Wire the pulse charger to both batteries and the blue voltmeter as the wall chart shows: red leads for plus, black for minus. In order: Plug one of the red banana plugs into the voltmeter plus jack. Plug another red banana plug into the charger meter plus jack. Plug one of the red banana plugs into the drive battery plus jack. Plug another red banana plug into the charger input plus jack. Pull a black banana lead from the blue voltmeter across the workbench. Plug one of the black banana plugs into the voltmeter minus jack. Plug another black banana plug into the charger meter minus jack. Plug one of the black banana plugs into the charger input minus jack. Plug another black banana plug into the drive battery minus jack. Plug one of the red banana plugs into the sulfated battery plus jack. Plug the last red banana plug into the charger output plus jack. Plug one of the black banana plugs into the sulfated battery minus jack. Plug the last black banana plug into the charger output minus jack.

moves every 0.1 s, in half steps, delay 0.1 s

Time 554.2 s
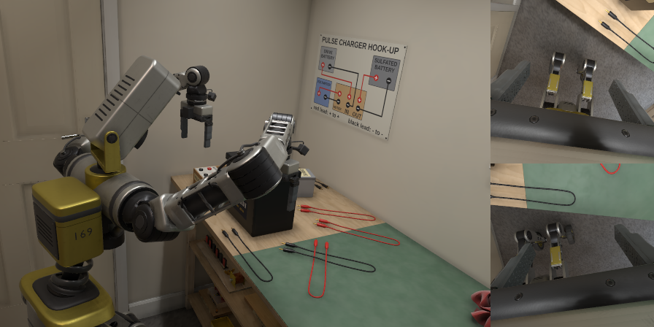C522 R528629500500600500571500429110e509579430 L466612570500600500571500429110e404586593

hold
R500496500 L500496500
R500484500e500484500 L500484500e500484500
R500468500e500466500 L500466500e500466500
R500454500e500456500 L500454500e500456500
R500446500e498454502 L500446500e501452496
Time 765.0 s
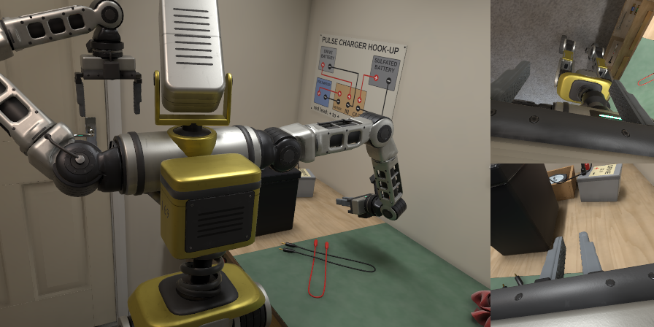C522 R596656565449532580584500554020e592575507 L427568475500600500589500545110e370536437

B466500500
B476500500
B486500500
hold
hold
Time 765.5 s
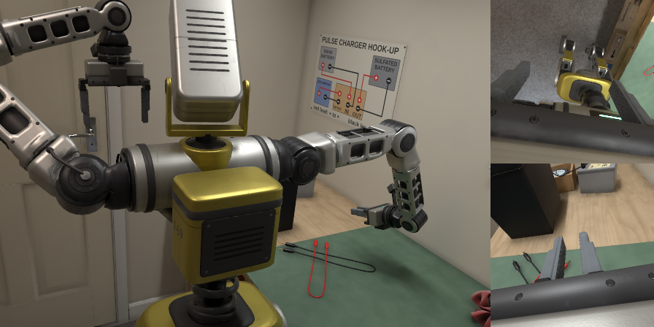C522 R603656549449532580584500554020e600575492 L434568460500600500589500545110e377536422

hold
hold
hold
R495498503504496493506
R488496506506490483500
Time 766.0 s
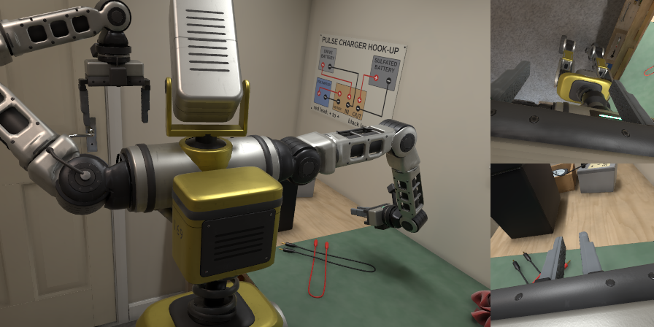C522 R603656550449532580584500554020e600575492 L434568460500600500589500545110e377536422

R484494507509486477500
R480494506510484474500
R478496507511482472500
R478496507509480469500
R478498505507480469500
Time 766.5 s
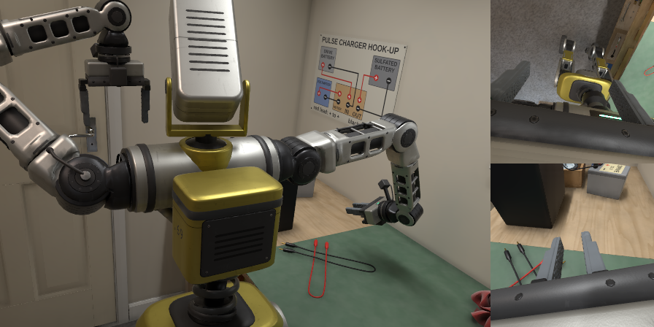C522 R599655551446537576574478563026e599571492 L434568460500600500589500545110e377536422

R479498503507478471500
R478500499506478473500
R478502499507478471500
R480504498505478470500
R484504496505478470500
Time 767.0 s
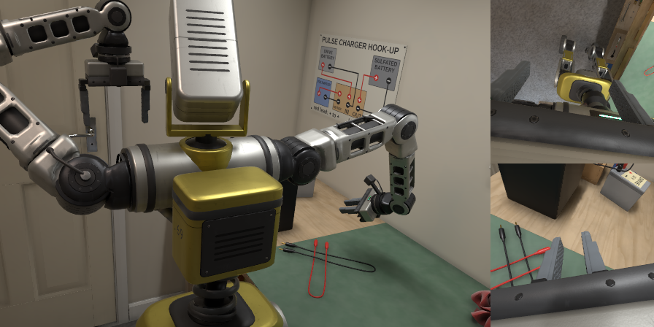C522 R593654552443547567551456574026e598565492 L434568460500600500589500545110e377536422

R487504495504480472500
R487504495504480472500
R489506495505478470500
R493506494505478470500
R494508492505480470500
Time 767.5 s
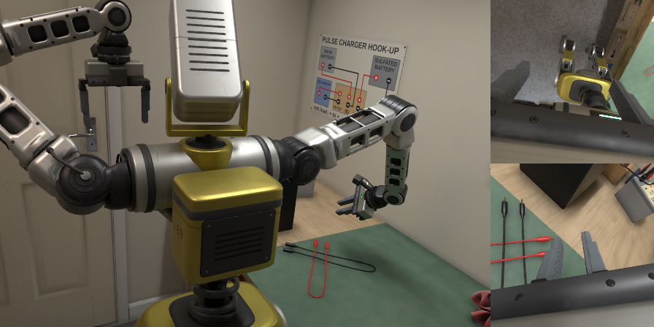C522 R589656551445560559522442579026e596560492 L434568460500600500589500545110e377536422

R495510495505480470500
R497510495503480470500
R501510496503480470500
R503510497505480470500
R503512497505480470500
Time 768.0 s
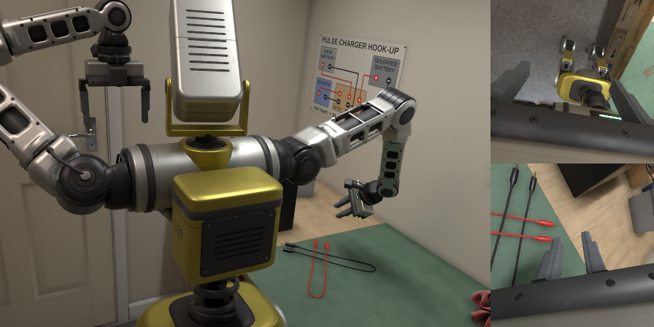C522 R588658550454572551489438578026e595555492 L434568460500600500589500545110e377536422

R503512497505480470500
R505512497505480470500
R507514497505480470500
R508516500505480468500
R506516499503482468500
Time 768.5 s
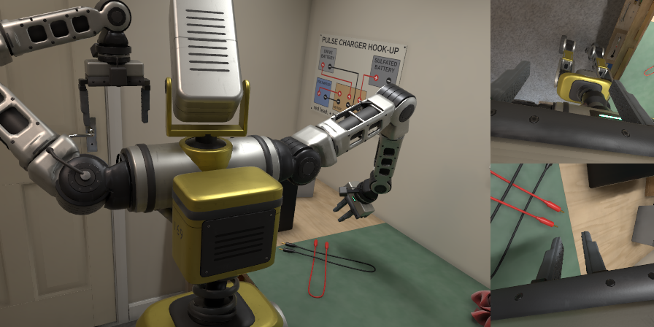C522 R589662549467582547455443568026e594553491 L434568460500600500589500545110e377536422

R506516499503482470500
R508516502505482470500
R508518502507482469500
R508520502505482468500
R508520502505482468500
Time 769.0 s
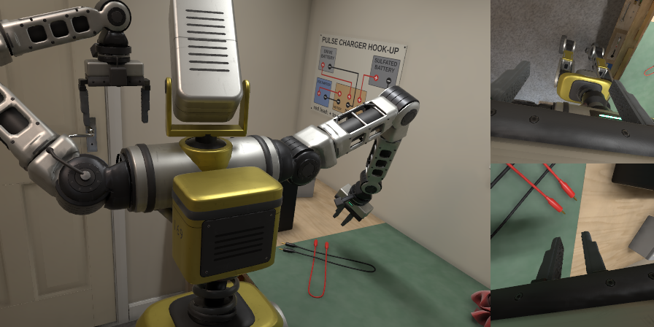C522 R591666549483587547431455557026e596555489 L434568460500600500589500545110e377536422

R503522503507482469500
R502524502507484469500
R500526502509484469500
R496528501509484469500
R487530501511484470500
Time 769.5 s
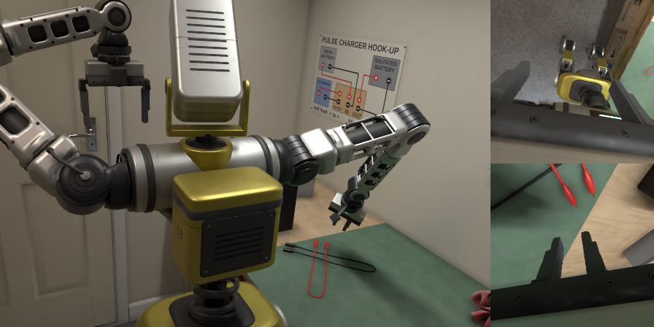C522 R592672549501586551413476542026e602565483 L434568460500600500589500545110e377536422

R484532498513484470500
R477532495516484473500
R473530492518484475500
R473522492517488481500
R477514493513492487500
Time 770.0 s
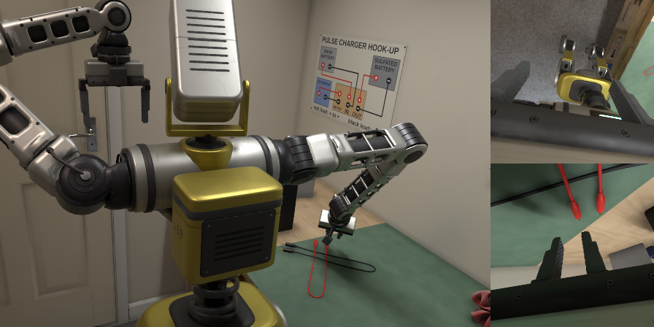C522 R587681549514577562404496527026e603577485 L434568460500600500589500545110e377536422

R487506495508496494500
R495502497
hold
hold
hold
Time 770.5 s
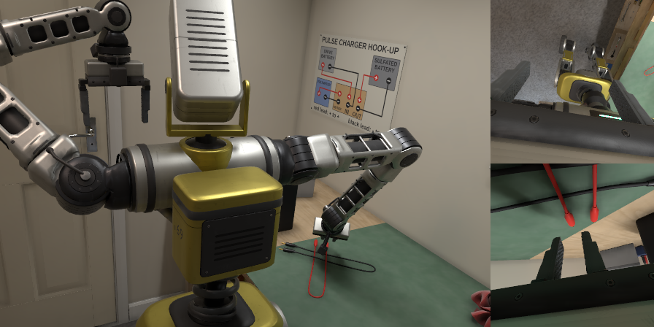C522 R584683547516572568403500523026e602580488 L434568460500600500589500545110e377536422

R501508504
R502516511
R503524515
R504528517498500500500
R504530517
R504528517
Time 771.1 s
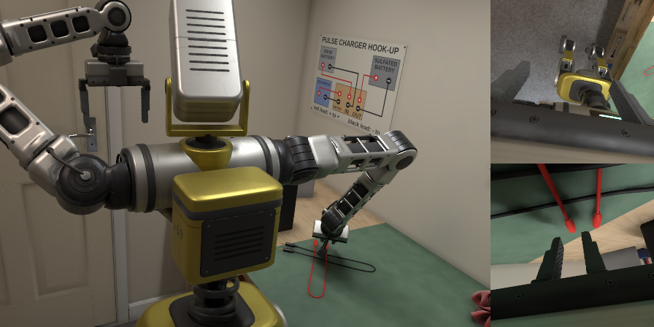C522 R585687550516572567403500523026e600583491 L434568460500600500589500545110e377536422

R503524513
R502516509
R501508504
hold
hold
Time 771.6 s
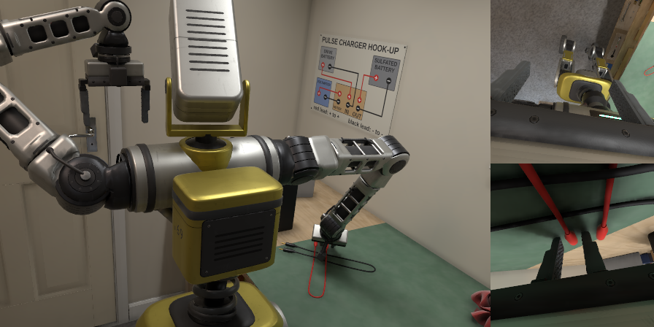C522 R585693554516572567403500523026e598587495 L434568460500600500589500545110e377536422

hold
R500500500500500500474
hold
hold
hold
hold
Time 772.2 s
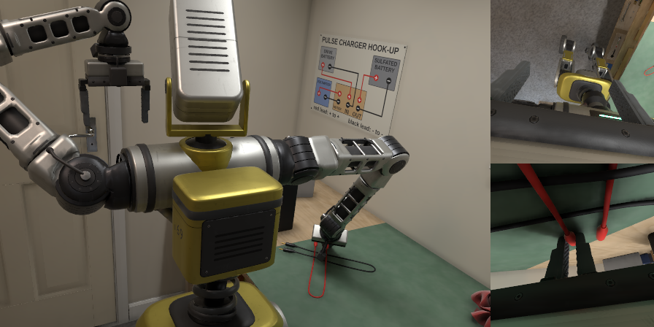C522 R585693554516572567403500523011e598588495 L434568460500600500589500545110e377536422

hold
R499476494
R498450489500498500500
R498434491500494498500
R492432498502488498500e522460450
R485446513505478497500
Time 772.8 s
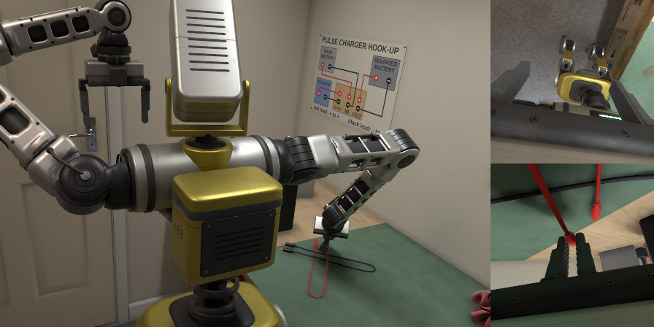C522 R585682552514572568402501520011e601581489 L434568460500600500589500545110e377536422

R475464527505470497500
R472472535505466497500
R475470537507466495500
R490456535512466494500
R509438533516470491500
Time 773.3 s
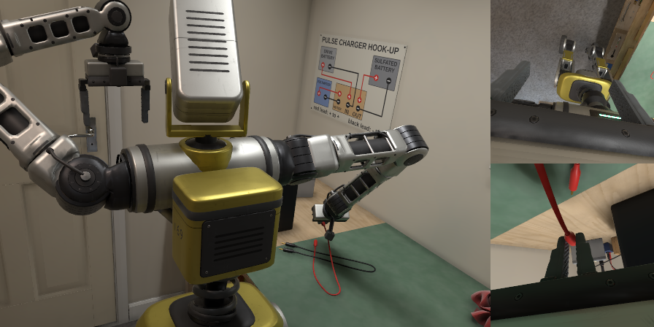C522 R579672560497568573400504492011e603577483 L434568460500600500589500545110e377536422

R532424530519472490500
R545418529519474488500
R547430517518476486500
R543446508516478485500
R536462504512478484500
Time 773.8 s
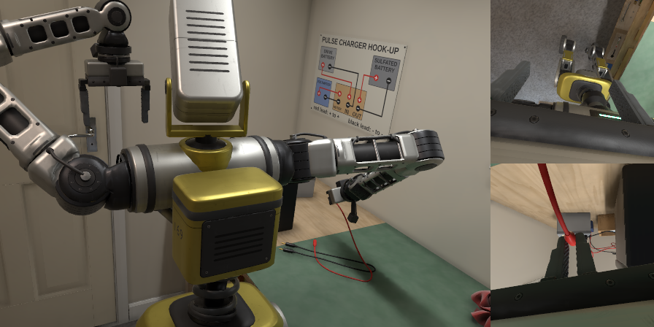C522 R588653566485557581407518469011e607574469 L434568460500600500589500545110e377536422

R524474503508476481500e502572447
R511484507505474479500
R502492509503472478500
R495496511501472478500
R489500514499472477500
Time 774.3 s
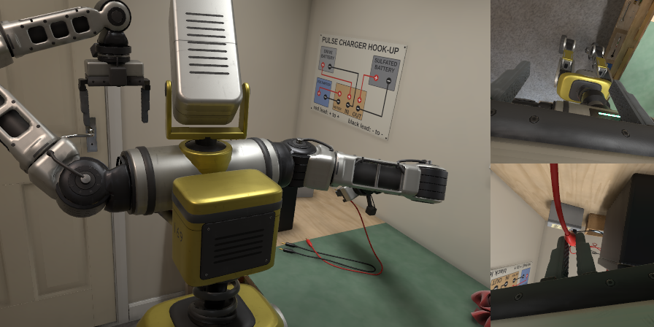C522 R593648567476556579421537450011e607590457 L434568460500600500589500545110e377537422

R485500519495474476500
R485500521495476476500
R483500521495476476500
R483498521495474476500
R483498523494474474500
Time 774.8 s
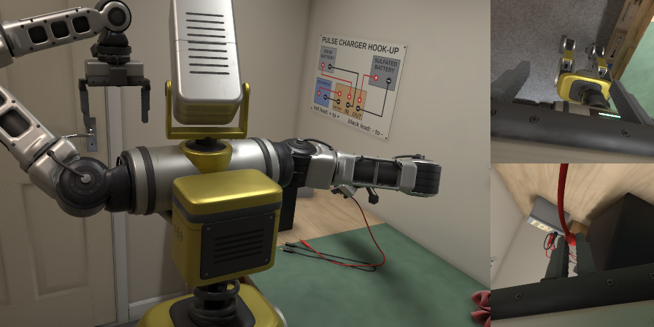C522 R589648573471565570446549432011e607590464 L434568460500600500589500545110e377537422

R482496525494476472500
R482494525496478474500
R482492525496478474500
R482490527496478472500
R479488528496478472500
